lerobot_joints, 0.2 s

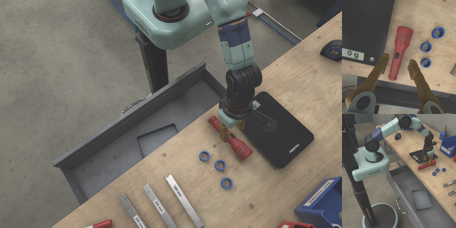R joints 13 51 80 5 37 -17, 457 -81 227, 21 0 -98, 1 -100 0, 47. Torso joints 830. Camera 502 -316 783, -33 21 -92, 60 80 -3
{"j1.pos": 13.2, "j2.pos": 51.2, "j3.pos": 80.2, "j4.pos": 4.8, "j5.pos": 37.2, "j6.pos": -17.2, "grip.pos": 47, "t1.pos": 830.0}

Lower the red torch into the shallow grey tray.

{"j1.pos": 13.1, "j2.pos": 55.3, "j3.pos": 79.1, "j4.pos": 5.2, "j5.pos": 34.0, "j6.pos": -17.5, "grip.pos": 47, "t1.pos": 830.0}
